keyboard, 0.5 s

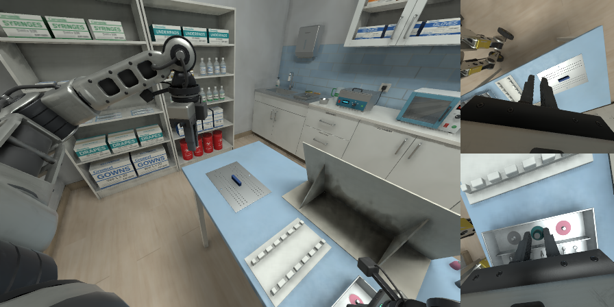R 274 504 88, -15 95 26, 87 0 49, 25. L -103 213 370, 0 100 0, 12 0 99, 14. Base. Camera 534, 0 55 83, 100 0 0

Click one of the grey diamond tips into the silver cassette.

R> d44 r77 s22 e1 z11
